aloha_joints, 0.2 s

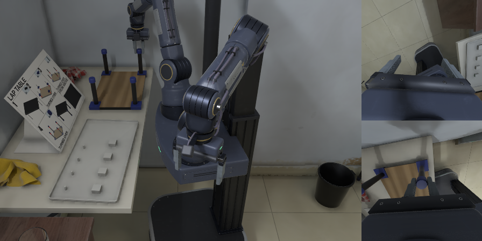R joints 51 9 -23 94 -3 59 35, 179 -609 151, 0 0 -100, -96 28 0, 29. L joints 34 -29 -17 113 -21 80 2, 124 448 268, 0 0 -100, 78 -62 0, 110. Torso joints 504. Base. Camera 303 1082 918, -16 -79 -59, -98 20 0
[0.601, -0.514, -0.295, 1.965, -0.365, 1.399, 0.031, 1.00, 0.886, 0.156, -0.395, 1.632, -0.051, 1.028, 0.605, 0.27, 0.504, 0.000, 0.000, 0.000]

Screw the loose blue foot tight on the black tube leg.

[0.601, -0.513, -0.295, 1.966, -0.365, 1.398, 0.031, 1.00, 0.831, 0.161, -0.457, 1.626, -0.038, 1.034, 1.133, 0.19, 0.504, 0.000, 0.000, 0.000]
